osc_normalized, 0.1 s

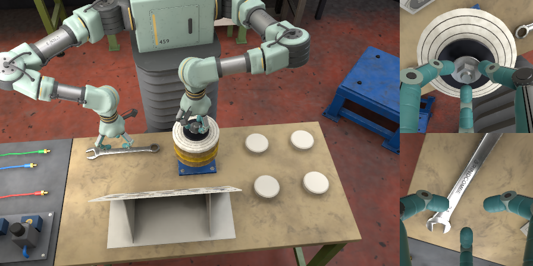R 318 -272 869, 4 -1 -100, 99 -11 4, 48, tips 0 -32 133, 27 16 132, -28 16 133. L 399 8 1016, 0 0 -100, -6 -100 0, 36, tips 0 26 147, 22 -13 147, -22 -13 147. Base. Camera 1102 -131 1936, -58 13 -80, 21 98 0

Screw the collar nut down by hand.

[0.000, 0.000, 0.000, 0.000, 0.000, 0.000, 0.32, 0.000, 0.000, 0.000, 0.000, 0.000, 0.000, 0.000, 0.000, 0.000, 0.003, -0.003, 0.002, -0.003, -0.004, 0.328, 0.49, 0.000, 0.000, 0.000, 0.000, 0.000, 0.000, 0.000, 0.000, 0.000, 0.000, 0.000, 0.000]
